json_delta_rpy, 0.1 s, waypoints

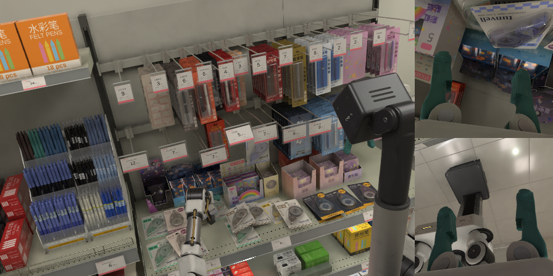R 418 -292 355, 0 0 -100, 0 -100 0, 72. L 703 165 107, 72 -31 -63, 32 94 -9, 72. Camera -460 372 963, 88 -18 -45, -27 -95 -13

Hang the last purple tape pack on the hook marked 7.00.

{"right": {"position": {"x": -0.4, "y": -0.9, "z": -0.1}}, "left": {"position": {"x": 11.1, "y": 10.3, "z": -4.6}, "rotation": {"roll": -2.8, "pitch": 2.8, "yaw": 2.9}}}
